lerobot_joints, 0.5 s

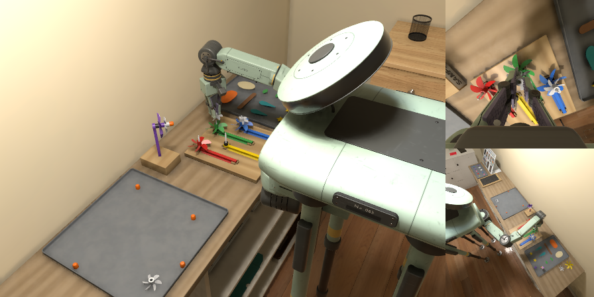R joints 81 103 -79 88 -77 102 -140, 668 -312 119, 0 0 -100, -50 -87 0, 13. Torso joints 618. Base. Camera -98 742 1041, 44 -62 -65, -84 -54 -5
{"j1.pos": 80.7, "j2.pos": 103.2, "j3.pos": -78.7, "j4.pos": 88.0, "j5.pos": -77.0, "j6.pos": 101.5, "j7.pos": -140.4, "grip.pos": 11, "t1.pos": 618.1, "forward.pos": 0.0, "left.pos": 0.0, "turn_left.pos": 0.0}

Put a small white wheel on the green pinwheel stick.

{"j1.pos": 81.3, "j2.pos": 100.9, "j3.pos": -80.6, "j4.pos": 90.1, "j5.pos": -79.0, "j6.pos": 99.2, "j7.pos": -139.8, "grip.pos": 0, "t1.pos": 618.1, "forward.pos": -0.2, "left.pos": -0.1, "turn_left.pos": 0.0}
